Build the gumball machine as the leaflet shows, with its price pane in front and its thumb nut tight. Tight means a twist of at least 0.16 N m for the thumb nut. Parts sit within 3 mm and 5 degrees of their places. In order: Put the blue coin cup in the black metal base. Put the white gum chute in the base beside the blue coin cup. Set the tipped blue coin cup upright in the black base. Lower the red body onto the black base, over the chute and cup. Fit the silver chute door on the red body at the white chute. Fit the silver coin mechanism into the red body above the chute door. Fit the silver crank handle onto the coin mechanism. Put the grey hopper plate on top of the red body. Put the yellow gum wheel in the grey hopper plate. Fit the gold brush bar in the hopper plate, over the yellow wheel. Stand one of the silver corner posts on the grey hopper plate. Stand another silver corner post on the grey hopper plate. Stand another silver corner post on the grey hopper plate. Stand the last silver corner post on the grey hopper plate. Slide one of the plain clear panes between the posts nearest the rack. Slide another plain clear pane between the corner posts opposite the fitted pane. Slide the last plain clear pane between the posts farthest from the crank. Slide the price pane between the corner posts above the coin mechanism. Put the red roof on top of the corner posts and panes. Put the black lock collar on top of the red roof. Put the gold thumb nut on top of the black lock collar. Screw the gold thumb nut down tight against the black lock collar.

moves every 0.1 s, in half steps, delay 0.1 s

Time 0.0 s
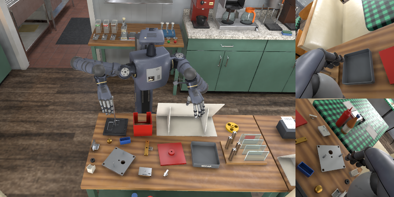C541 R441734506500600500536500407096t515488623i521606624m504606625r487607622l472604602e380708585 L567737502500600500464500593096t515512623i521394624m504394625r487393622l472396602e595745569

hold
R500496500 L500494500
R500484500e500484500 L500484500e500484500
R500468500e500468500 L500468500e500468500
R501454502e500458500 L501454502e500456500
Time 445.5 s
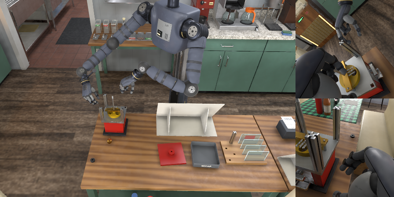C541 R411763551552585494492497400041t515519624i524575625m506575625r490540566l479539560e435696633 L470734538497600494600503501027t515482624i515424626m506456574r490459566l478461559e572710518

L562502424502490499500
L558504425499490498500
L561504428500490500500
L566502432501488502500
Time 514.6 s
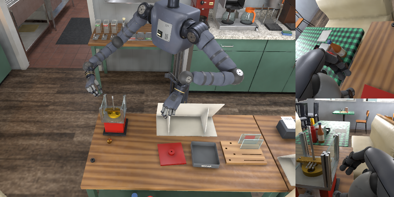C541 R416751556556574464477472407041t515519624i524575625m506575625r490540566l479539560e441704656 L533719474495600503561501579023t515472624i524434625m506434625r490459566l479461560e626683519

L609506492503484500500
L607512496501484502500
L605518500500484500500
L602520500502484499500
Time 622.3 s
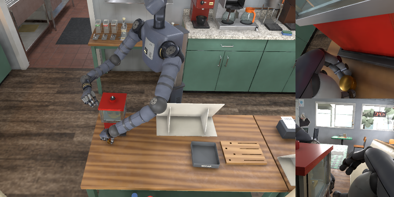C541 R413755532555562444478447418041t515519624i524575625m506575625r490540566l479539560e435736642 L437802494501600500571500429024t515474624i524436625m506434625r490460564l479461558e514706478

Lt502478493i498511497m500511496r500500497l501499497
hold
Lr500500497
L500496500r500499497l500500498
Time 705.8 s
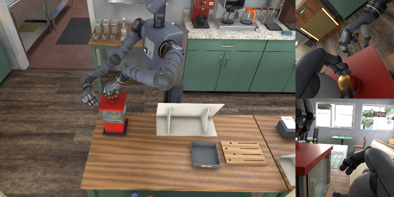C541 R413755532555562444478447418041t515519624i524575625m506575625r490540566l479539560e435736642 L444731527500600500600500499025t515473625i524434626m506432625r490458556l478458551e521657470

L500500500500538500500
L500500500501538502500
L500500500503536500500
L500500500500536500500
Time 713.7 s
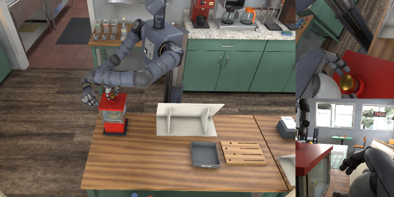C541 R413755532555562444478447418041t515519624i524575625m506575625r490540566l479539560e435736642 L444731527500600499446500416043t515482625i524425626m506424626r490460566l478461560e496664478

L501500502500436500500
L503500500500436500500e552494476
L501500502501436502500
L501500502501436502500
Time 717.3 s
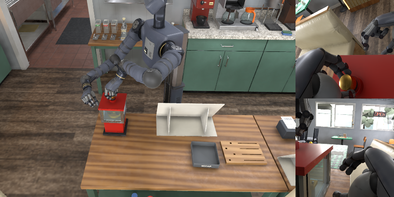C541 R413755532555562444478447418041t515519624i524575625m506575625r490540566l479539560e435736642 L444731527499600500582500558026t515474625i524434626m506434626r490460566l478461560e505659474

Lm500503499
L500500500500504500500r500500497
L500500500500510500500i499507498r500500497l500500498
L502500499500518500500
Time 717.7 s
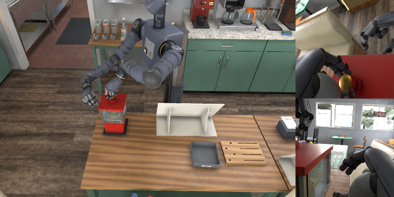C541 R413755532555562444478447418041t515519624i524575625m506575625r490540566l479539560e435736642 L444731527499600500584500555025t515474625i525434626m506434625r490460562l479461556e506660474

L502500499500528500500t501489497m500503498r500500497l500500498e528494490
L502500499500532500500r500500497l500499498
L503500500500534500500t500488497i498508498m500504498l501499498
L500500500500534500500r500499498l500499498
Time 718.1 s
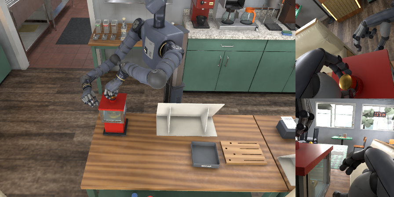C541 R413755532555562444478447418041t515519624i524575625m506575625r490540566l479539560e435735642 L444731527500600500594500534024t516473625i525434626m506433625r490460559l479460554e513659471

L500500500500534500500i498509498r500499498l500499498
L500498500500534500500
L500498500500534500500t499488497r499499499l500499498
L501500502500534500500r499499499
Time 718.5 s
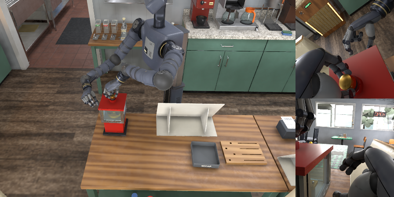C541 R413755532555562444478447418041t515519624i524575625m506575625r490540566l479539560e435735642 L444731527500600500600500508024t516473625i524434626m506434625r490459557l478459552e519659470

L501500502500534500500e522490498
L500500500502530499500
L500500500502524499500r500498499
L501500502500516500500
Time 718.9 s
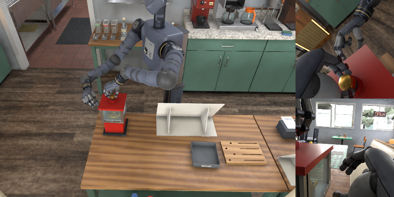C541 R413755532555562444478447418041t515519624i524575625m506575625r490540566l479539560e435736642 L444731527501600500599499486024t514473625i524435626m506434625r490458556l478458551e523657469

hold
hold
L498500501500508500500
L498500501500518500500
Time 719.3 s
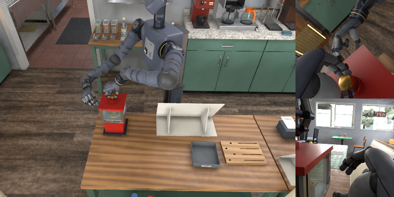C541 R413755532555562444478447418041t515519624i524575625m506575625r490540566l479539560e435736642 L444731527500600500598500480024t514473625i524435626m506434625r490457556l478458551e524657469

L501500502500526500500
L501500502500534500500
L498500501500538500500e504498499
L498500501500538500500
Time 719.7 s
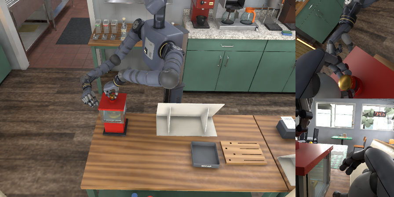C541 R413755532555562444478447418041t515519624i524575625m506575625r490540566l479539560e435736642 L444731527500600500591500457024t514474625i524435626m506434625r490457556l478458551e525656469

L500500503500538500500
L500500503500538500500
L500500503500538500500
L500500503500538500500
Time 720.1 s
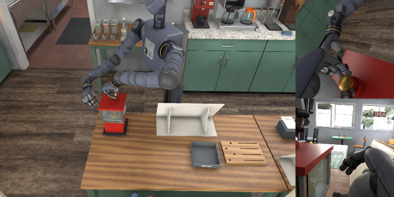C541 R413755532555562445478447418041t515519624i524575625m506575625r490540566l479539560e435736642 L444731527501600500575500434024t514474625i524436626m506434625r490457556l478458551e524657469

L500500503500538500500
L500500503500538500500
L501500502500540500500
L501500502500540500500
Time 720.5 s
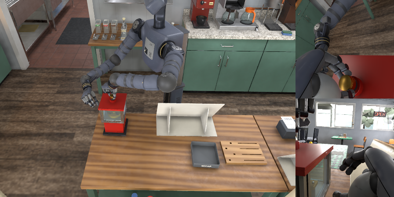C541 R413755532555562445478447418041t515519624i524575625m506575625r490540566l479539560e435736642 L444731527500600500553500415024t514474625i524436626m506434625r490457556l478458551e521662469

L501500502500538500500t502487497i499506498
L501500502500538500500e475508504
L500500503500538500500
L500498503500538500500
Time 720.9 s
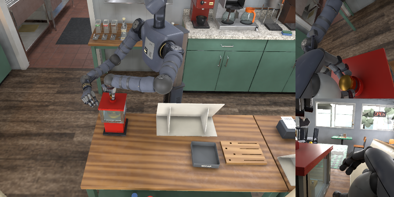C541 R413755532555562444478447418041t515519624i524575625m506575625r490540566l479539560e435735642 L444731527500600500526500403024t515474625i524436626m506435624r490457556l478458551e516665470

L501498504500538500500
L501498504499538498500
L501498504499538498500e468500511
L503498503500538500500
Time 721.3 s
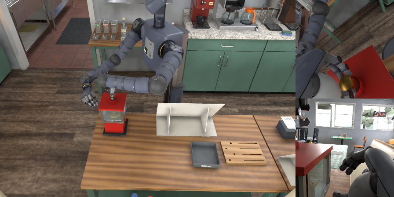C541 R413755532555562445478447418041t515519624i524575625m506575625r490540566l479539560e435735642 L444731527501600500497500400024t517474625i524436625m506435624r490457556l478458551e510666472

L501498502500538500500t497486497i499505499
L500498503498538501500
L498500504498538501500
L495500504499536498500t494487497e465496518
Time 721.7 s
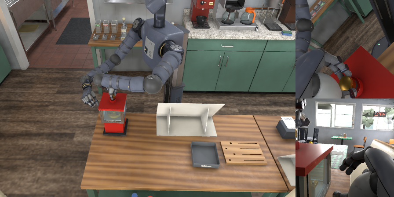C541 R413755532555562445478447418041t515519624i524575625m506575625r490540566l479539560e435735642 L445731527500600500469500405023t519474625i524437625m506435624r490457556l478458551e504668474

Re498506501 L495500504499530498500
L495500504497522500500
L497500505498512501500
hold
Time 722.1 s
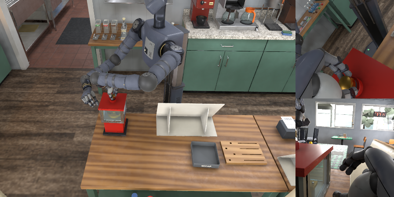C541 R413755532555562445478447418041t515519624i524575625m506575625r490540566l479539560e435736642 L445731527500600500454500411022t521473625i524438625m506435624r490457556l478458551e499666476

hold
Lt491488496i500503499
Lt493491498i500502500m500502500
Lt497497499i500501500m500501500
Lt500501500i500499500m500499500
L495500504t500502500i500498500m500498500
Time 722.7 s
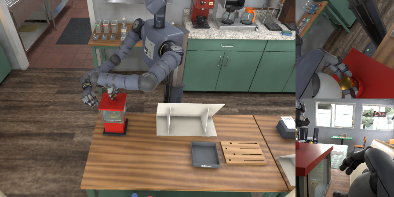C541 R413755532555562445478447418041t515519624i524575625m506575625r490540566l479539560e435736642 L445731527500600500454500411023t521474625i524438626m506434625r490457556l478458551e499666477

Lt499503500i500496500m500496500
Lt498503500i500495500m500495500
Lt495505499i499491499m500495500r500502504l500502504
Lt493504499i500493500r500501503l500501503
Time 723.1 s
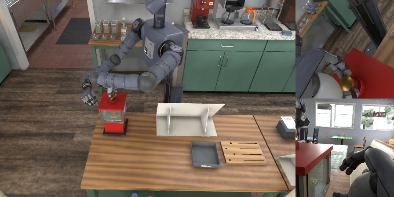C541 R413755532555562444478447418041t515519624i524575625m506575625r490540566l479539560e435736642 L444731527500600500453500412032t522478625i524433625m506430625r490457556l478458551e499666477

Lt494502499r500502507l501502506
Lt497499500r500501504l500501503
Lr500500504l500500502
Lr500500502l500500502
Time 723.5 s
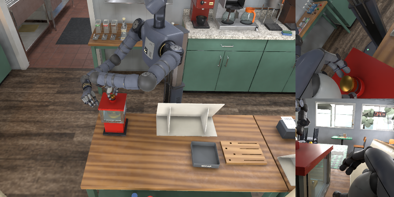C541 R413755532555562444478447418041t515519624i524575625m506575625r490540566l479539560e435736642 L444731527500600500453500412038t515480624i524427626m506428625r490459562l478461556e499666477

Lr500500502
Lr500500502
Lm501500501r500500502l500500502
Lr500501501
Lr500501501
L500500497t500495500i500505500m500504500
Lm500506500
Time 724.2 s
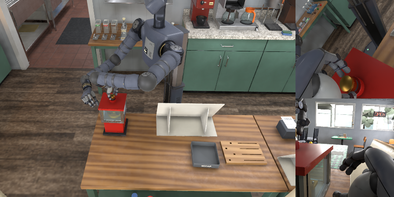C541 R413755532555562444478447418041t515519624i524575625m506575625r490540566l479539560e435736642 L444731527500600500453500411037t515479624i524427626m507427626r490460566l478461559e499666477

L500500500t500495500i500506500
Lt499500500i500506500m500506500
Li500506500m500506500
Li500506500m500501500
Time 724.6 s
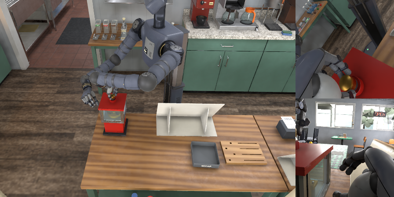C541 R413755532555562444478447418041t515519624i524575625m506575625r490540566l479539560e435736642 L444731527500600500454500411028t515476625i524434626m507434626r490460566l478460559e499666477

Lt501492498i499503499m500503498
Lt502480495i498506497m499507496r500500498l501500498
Lt502476494i498508497m499510496r500500497
Lt502479494l501499497
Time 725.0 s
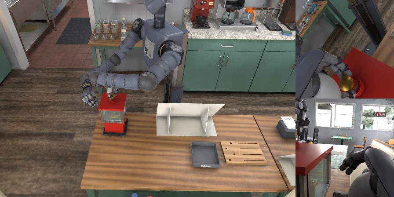C541 R413755532555562444478447418041t515519624i524575625m506575625r490540566l479539560e435736642 L444731527500600500453500411025t515475624i524436625m506435625r490460565l479460559e499666477

Lt502479494i499511497m500510496r500500497
Lt502478493m500511495r500500497l500500498
Ll500500498
Lm499511496r500500497l500500498
hold
